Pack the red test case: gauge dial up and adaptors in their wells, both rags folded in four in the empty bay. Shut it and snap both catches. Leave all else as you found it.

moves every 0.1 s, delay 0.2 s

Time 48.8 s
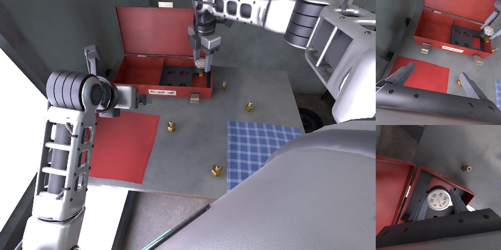C555 R514609391501600500559500419052e560542336 L460595338506576564600500491110e446592243 E467555

R498507501
R496514502500500501500
R497516501
R499514500
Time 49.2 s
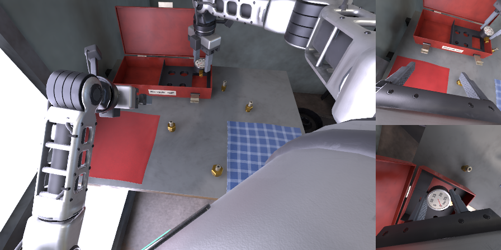C555 R514610392501600500559500419052e559543336 L460595338506576564600500491110e446592243 E467555

R500513500
R500513500
R500508500
R500502500
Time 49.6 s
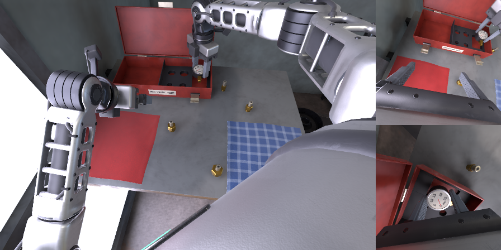C555 R513617392500600500559500419052e556547336 L460595338506576564600500491110e446592243 E467555

hold
hold
R500502500
R500504500
R500505499500499500500
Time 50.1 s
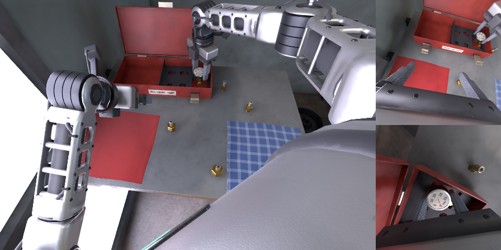C555 R513619392500600500559500419052e556547336 L460595338506576564600500491110e446592243 E467555

R500505499
R500505500
R499505500
R499503500
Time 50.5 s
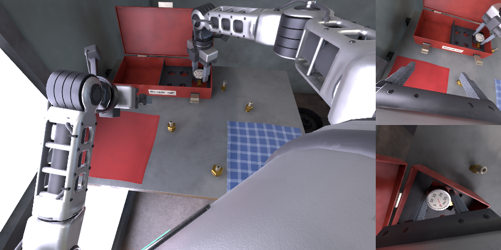C555 R513621392500600500559500420052e556548336 L460595338506576564600500491110e446592243 E467555

R500501500
R500501500500500500500
hold
hold
R500502500
R500504500
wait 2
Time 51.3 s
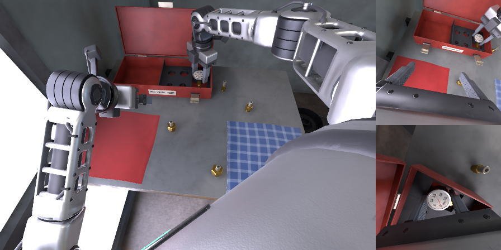C555 R513622392500600500559500420052e555548336 L460595338506576564600500491110e446592243 E467555

R500504500500500500514
R500504500500500500509
hold
hold
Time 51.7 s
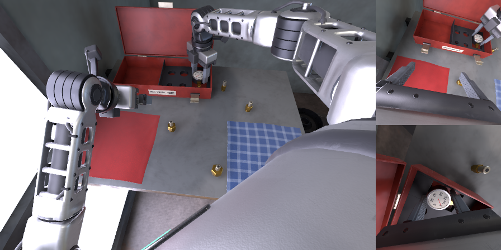C555 R513622392500600500559500420061e554548336 L460595338506576564600500491110e446592243 E467555

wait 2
R501491500
R500477500
R499468500
R500470499
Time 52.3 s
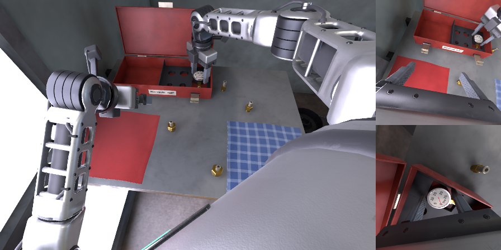C555 R513619392501600500560500420061e556546336 L460595338506577564600500491110e446592243 E467555

R500483500
hold
R499500500
hold
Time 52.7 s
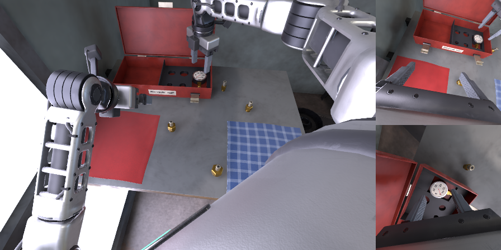C555 R513609392500600501559500420061e558543337 L460595338506576564600500491110e446592243 E467555

R501500500500499500494
R506500498500494500500
R511500495500488500494
R513500494500485500500
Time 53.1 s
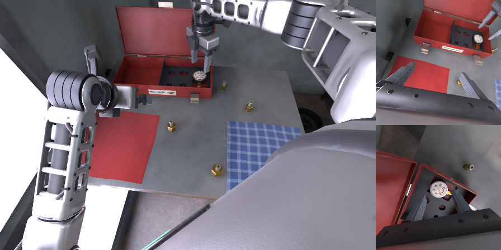C555 R513609392500600500560500420055e558543336 L460595338506576564600500491110e446592243 E467555

R512500493499485500494
R512500493499486500500
R513500493500486500494
R513500493500485500500
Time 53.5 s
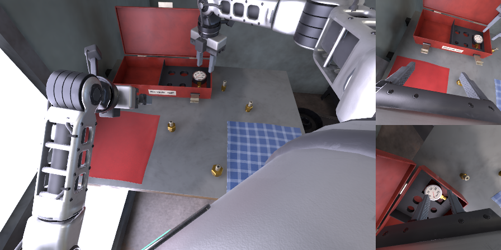C555 R518609389500600500575500434043e564542335 L460595338506576564600500491110e446592243 E467555

R513499493500485500500
R513499493500486500500
R513499493500486500500
R513499494500485500500
